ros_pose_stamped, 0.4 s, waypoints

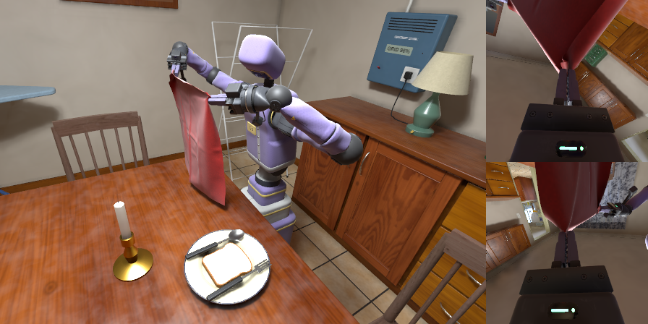R 349 -189 393, 41 85 -33, -90 43 1, 2. L 347 151 392, 58 -79 -19, 64 59 -50, 2. Camera 623 753 596, -46 -73 -51, -86 50 6
right_pose: {position: {x: 0.3492, y: -0.1894, z: 0.3929}, orientation: {x: -0.432, y: 0.691, z: 0.310, w: 0.490}}
right_gripper: {position: 0.0016}
left_pose: {position: {x: 0.3471, y: 0.1508, z: 0.3920}, orientation: {x: 0.155, y: 0.756, z: -0.425, w: 0.473}}
left_gripper: {position: 0.0016}

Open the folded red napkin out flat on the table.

right_pose: {position: {x: 0.3409, y: -0.1921, z: 0.4008}, orientation: {x: -0.436, y: 0.683, z: 0.316, w: 0.494}}
right_gripper: {position: 0.0000}
left_pose: {position: {x: 0.3379, y: 0.1530, z: 0.4004}, orientation: {x: 0.197, y: 0.750, z: -0.419, w: 0.473}}
left_gripper: {position: 0.0000}
